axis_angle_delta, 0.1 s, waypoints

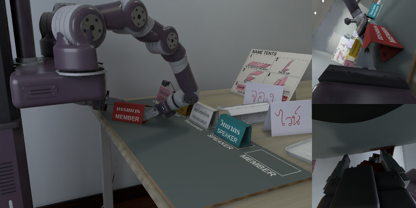R 405 136 31, -47 72 -52, -83 -55 -1, 94. L 311 229 73, 77 -63 -7, -27 -23 -93, 2. Base. Camera -90 -911 400, 43 86 -27, 89 -45 0

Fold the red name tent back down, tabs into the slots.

right position: -0.1 0.0 -0.2; rotation: 0.08 -0.85 0.52 0.9
left position: -0.4 -0.2 -0.4; rotation: -0.65 0.76 0.00 16.2; gripper: 0.0
base: 0.0 0.1 0.0
